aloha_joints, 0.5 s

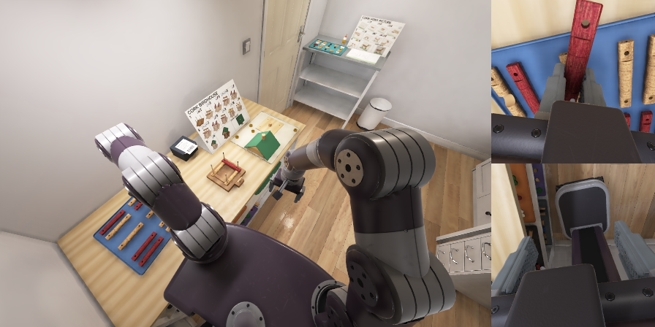R joints -37 24 16 109 0 31 37, 349 33 251, 0 0 -100, 0 -100 0, 94. L joints 74 46 36 77 -1 21 -99, 171 583 82, -1 1 -100, -44 -90 0, 21. Torso joints 874. Base. Head 26 55. Camera 6 35 889, 52 25 -82, 44 -90 0
[1.293, 0.798, 0.631, 1.343, -0.020, 0.364, -1.731, 0.22, -0.654, 0.423, 0.288, 1.897, -0.001, 0.536, 0.654, 1.00, 0.874, 0.000, 0.000, 0.000, 0.458, 0.954]

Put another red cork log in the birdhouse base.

[1.001, 0.599, 0.679, 1.528, -0.007, 0.334, -1.978, 0.19, -0.654, 0.423, 0.288, 1.896, 0.000, 0.536, 0.654, 1.00, 0.874, 0.000, 0.000, 0.000, 0.458, 0.954]
